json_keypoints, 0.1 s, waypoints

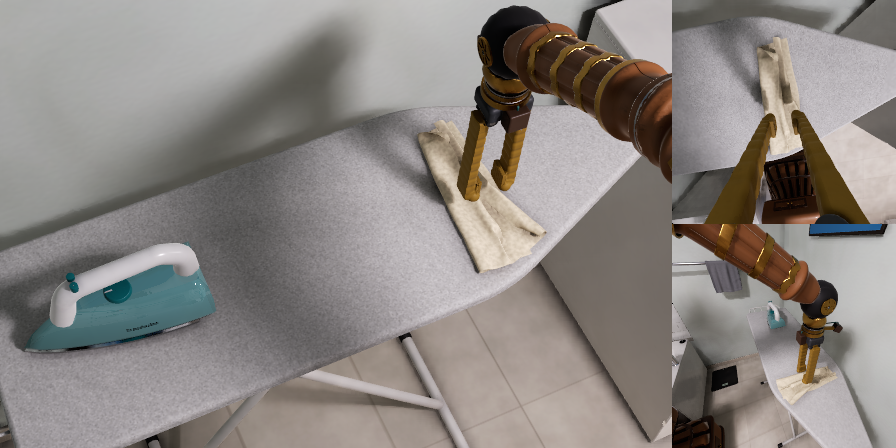R 844 -43 959, 1 0 -100, -4 -100 0, 32. Camera 59 565 2385, 48 -22 -85, -41 -91 0
{"arm": {"points": [843.2, -42.6, 1078.8, 844.9, -16.5, 958.8, 842.8, -68.5, 958.8]}}

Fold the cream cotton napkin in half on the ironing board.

{"arm": {"points": [819.5, -34.6, 1051.9, 820.9, -8.5, 931.9, 819.3, -60.5, 931.9]}}
